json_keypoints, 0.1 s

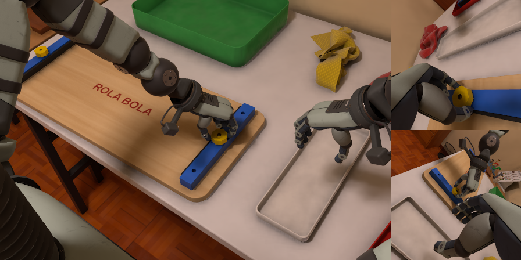R 488 -121 923, 0 0 -100, -2 100 0, 53, tips 12 6 104, 18 72 105, 3 72 105, -10 72 102. L 489 95 819, 2 -1 -100, -71 70 -2, 21, tips 10 -17 104, 13 -62 105, 5 -38 58, -9 -35 52. Base. Camera 39 -258 1485, 49 45 -75, 61 -79 -8
{"right": {"points": [488.4, -121.3, 1042.8, 488.9, -157.3, 922.6, 487.5, -84.3, 923.0], "thumb": [12.1, 6.4, 104.2], "index": [18.0, 72.1, 105.5], "middle": [3.1, 72.0, 105.2], "ring": [-10.4, 72.3, 102.4]}, "left": {"points": [486.7, 96.3, 939.4, 474.3, 109.0, 818.9, 503.2, 80.3, 819.8], "thumb": [10.5, -16.5, 104.1], "index": [12.8, -61.7, 105.3], "middle": [5.1, -38.0, 57.9], "ring": [-8.6, -34.9, 52.0]}, "base": [0.0, 0.0, 0.000]}

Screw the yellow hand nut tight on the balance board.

{"right": {"points": [488.6, -121.2, 1042.8, 489.1, -157.2, 922.7, 487.7, -84.4, 922.9], "thumb": [12.2, 6.5, 104.2], "index": [18.0, 72.0, 105.5], "middle": [3.1, 71.9, 105.3], "ring": [-10.4, 73.1, 101.5]}, "left": {"points": [486.8, 96.2, 939.4, 480.5, 102.9, 819.1, 497.2, 86.3, 819.6], "thumb": [11.4, -32.0, 101.1], "index": [14.5, -46.9, 102.4], "middle": [5.1, -38.1, 57.3], "ring": [-8.6, -34.9, 51.3]}}
